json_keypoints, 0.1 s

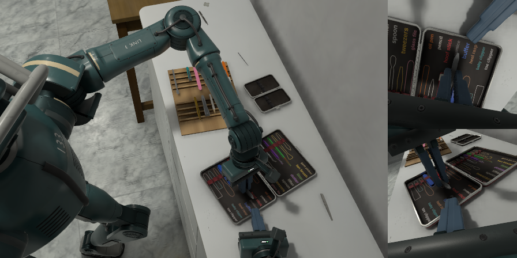R 536 100 818, -19 90 -39, 98 21 1, 0. L 501 170 823, 13 -14 -98, -75 -66 0, 7. Base. Camera 422 -244 1747, -8 52 -85, 99 16 1
{"right": {"points": [558.6, -8.5, 864.8, 526.3, 97.5, 817.6, 545.8, 101.6, 817.8]}, "left": {"points": [485.6, 187.2, 940.3, 491.0, 161.5, 822.5, 511.1, 179.0, 822.6]}, "base": [0.0, 0.0, 0.000]}

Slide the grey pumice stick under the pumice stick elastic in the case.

{"right": {"points": [558.2, -8.2, 860.6, 525.5, 97.0, 812.0, 545.3, 101.2, 812.1]}, "left": {"points": [482.9, 191.0, 933.7, 490.4, 167.3, 815.9, 505.8, 180.2, 815.9]}, "base": [-0.1, 0.0, 0.000]}
